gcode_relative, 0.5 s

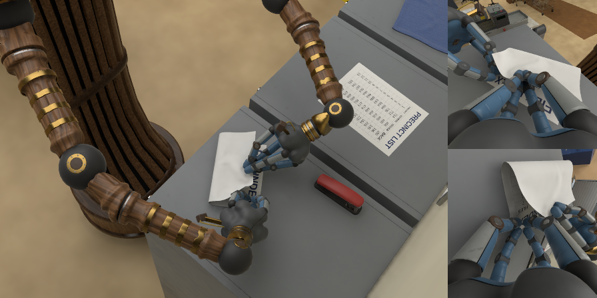R 808 -120 24, -33 67 -66, 42 73 53, 11, tips 0 -15 179, 15 0 179, 0 16 179, -16 1 179. L 747 -42 53, -38 -80 -47, -82 6 56, 0, tips 0 10 181, 9 1 183, -3 -10 183, -12 0 184. Camera 1063 -601 1362, -28 37 -89, 76 65 4

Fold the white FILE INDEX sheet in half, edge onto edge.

T1 G91 G1 X-0.1 Y-0.4 Z0.1 A0.0 B0.0 C0.0 S21.3
T1 M100 (ring) 0.2 -0.5 -1.0
T2 G91 G1 X8.1 Y4.7 Z-21.4 A11.7 B-4.9 C0.9 S0.0
